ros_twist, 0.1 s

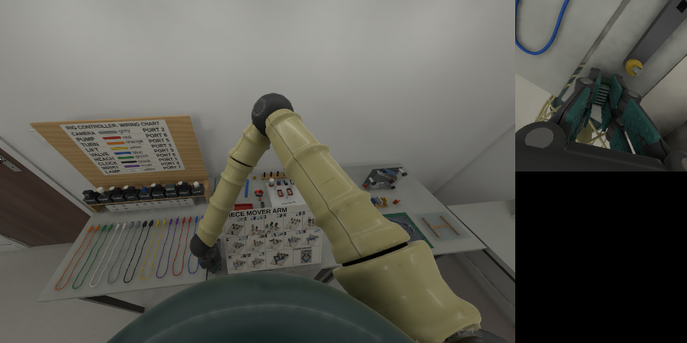R 389 159 25, 0 0 -100, 36 -93 0, 13. Base. Head -5 45. Camera 131 -7 855, 70 -6 -71, -9 -100 0

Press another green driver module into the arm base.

twist: {linear: {x: 0.000, y: 0.004, z: 0.009}, angular: {x: 0.00, y: 0.00, z: 0.00}}
gripper: {position: 0.000}
cmd_vel: {linear: {x: 0.000, y: 0.000}, angular: {z: 0.00}}
head: {pan: 0.00, tilt: 0.00}
